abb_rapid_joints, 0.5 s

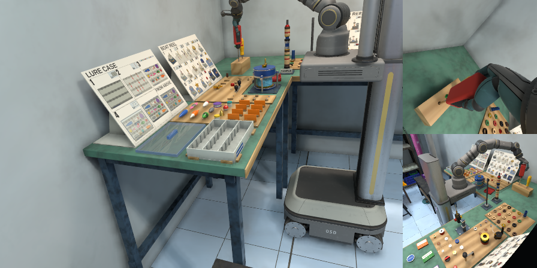R joints 22 47 2 57 -38 58 72, 588 -293 1034, 2 -2 -100, 23 -97 2, 35, tips 0 14 103, 15 60 105, 5 63 106. Torso joints 586. Base. Camera 59 1432 1223, 40 -82 -42, -91 -39 -11
MoveAbsJ [22.3,46.7,1.9,57.4,-38.2,57.6,71.5], vmax, fine, tool0;
g_MoveTo 34.8;
Set_thumb [0.3,14.0,102.6];
Set_index [15.1,59.6,105.0];
Set_middle [4.6,63.2,105.7];
Set_torso [586.4];
Set_base [0.0,0.0,0.0];

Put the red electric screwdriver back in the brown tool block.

MoveAbsJ [19.2,55.4,-1.4,47.8,-37.5,66.6,82.3], vmax, fine, tool0;
g_MoveTo 19.6;
Set_thumb [10.1,50.7,90.8];
Set_index [16.3,36.6,97.0];
Set_middle [4.3,48.3,100.7];
Set_base [0.1,0.0,0.0];
